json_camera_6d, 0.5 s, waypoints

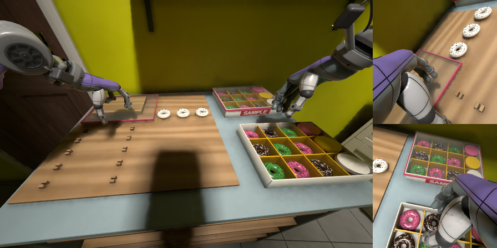R 268 -42 345, -33 86 39, 14 -37 92, 46, tips 15 16 124, 21 77 125, 4 77 125, -12 78 122. L -229 -39 409, 0 76 65, -43 59 -69, 79, tips 15 1 125, 24 -94 126, 6 -94 125, -10 -40 66. Base. Camera 324, 0 -76 -65
{"right": {"position": [0.268, -0.042, 0.345], "rotation": [-0.935, -0.356, -0.005, 0.135, -0.368, 0.920], "gripper": 0.046, "thumb": [0.015, 0.016, 0.124], "index": [0.021, 0.077, 0.125], "middle": [0.004, 0.077, 0.125], "ring": [-0.012, 0.078, 0.122]}, "left": {"position": [-0.229, -0.039, 0.409], "rotation": [0.902, 0.277, -0.331, -0.431, 0.585, -0.686], "gripper": 0.079, "thumb": [0.015, 0.001, 0.125], "index": [0.024, -0.094, 0.126], "middle": [0.006, -0.094, 0.125], "ring": [-0.010, -0.040, 0.066]}, "base": [0.000, 0.000, 0.000]}

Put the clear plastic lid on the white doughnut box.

{"right": {"position": [0.190, -0.048, 0.385], "rotation": [-0.976, -0.210, 0.062, 0.166, -0.522, 0.837], "gripper": 0.049, "thumb": [0.015, 0.014, 0.124], "index": [0.021, 0.079, 0.125], "middle": [0.004, 0.078, 0.125], "ring": [-0.012, 0.079, 0.122]}, "left": {"position": [-0.271, -0.051, 0.421], "rotation": [0.953, 0.197, -0.229, -0.302, 0.617, -0.727], "gripper": 0.079, "thumb": [0.015, 0.000, 0.125], "index": [0.024, -0.093, 0.126], "middle": [0.006, -0.094, 0.125], "ring": [-0.010, -0.040, 0.066]}, "base": [0.000, 0.000, 0.000]}
